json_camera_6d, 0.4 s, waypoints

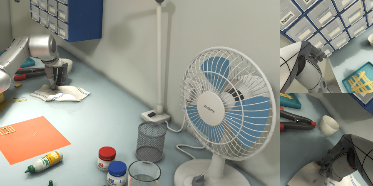R -337 -31 1346, -9 88 46, 25 -43 87, 0, tips 16 38 135, 27 53 135, 9 55 136, -11 51 132. L -602 -411 1489, -10 89 44, -79 20 -58, 104, tips 9 10 133, 25 -112 135, 7 -113 135, -11 -113 131. Camera 618, 9 -89 -44
{"right": {"position": [-0.337, -0.031, 1.346], "rotation": [-0.963, -0.198, 0.182, 0.251, -0.427, 0.868], "gripper": 0.000, "thumb": [0.016, 0.038, 0.135], "index": [0.027, 0.053, 0.135], "middle": [0.009, 0.055, 0.136], "ring": [-0.011, 0.051, 0.132]}, "left": {"position": [-0.602, -0.411, 1.489], "rotation": [0.607, 0.404, -0.684, -0.789, 0.202, -0.581], "gripper": 0.104, "thumb": [0.009, 0.010, 0.133], "index": [0.025, -0.112, 0.135], "middle": [0.007, -0.113, 0.135], "ring": [-0.011, -0.113, 0.131]}}

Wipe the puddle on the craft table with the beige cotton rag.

{"right": {"position": [-0.338, -0.040, 1.364], "rotation": [-0.963, -0.197, 0.182, 0.252, -0.429, 0.868], "gripper": 0.000, "thumb": [0.021, 0.078, 0.116], "index": [0.018, 0.031, 0.124], "middle": [0.005, 0.041, 0.128], "ring": [-0.011, 0.051, 0.132]}, "left": {"position": [-0.602, -0.411, 1.489], "rotation": [0.607, 0.404, -0.684, -0.789, 0.202, -0.580], "gripper": 0.104, "thumb": [0.009, 0.010, 0.133], "index": [0.025, -0.112, 0.135], "middle": [0.007, -0.113, 0.135], "ring": [-0.011, -0.113, 0.131]}}
